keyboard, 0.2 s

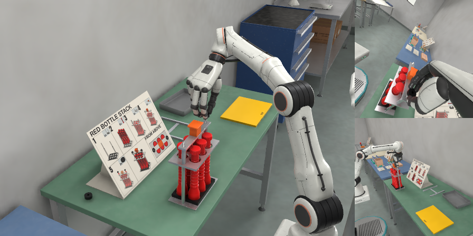R 109 735 1343, -3 100 -4, -63 -5 -78, 20, tips 21 46 176, 33 87 178, 9 87 177, -14 61 79, -31 59 72. Base. Camera 1052, 0 49 87, 100 0 0

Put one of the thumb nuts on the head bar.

> d1 f8 x15
